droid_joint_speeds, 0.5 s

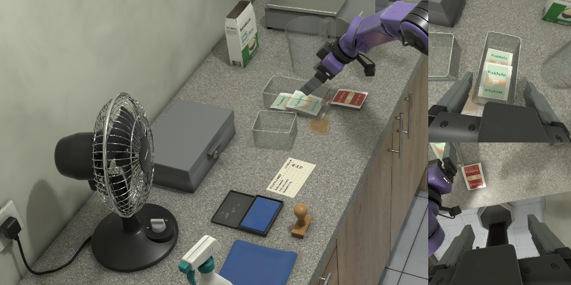R joints 145 29 56 93 102 107 -165, 472 -127 259, 0 0 -100, 0 -100 0, 94. L joints 136 -4 36 90 -71 -42 99, 630 16 103, 66 1 -75, 2 -100 0, 90. Torso joints 743. Camera 6 1448 1229, 43 -63 -64, -88 -45 -15

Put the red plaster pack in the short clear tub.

[0.00, 0.00, 0.00, 0.00, 0.00, 0.00, 0.00, 0.00, -0.25, 0.07, 0.30, -0.39, 0.89, -0.70, -0.50, 0.04, 0.000]
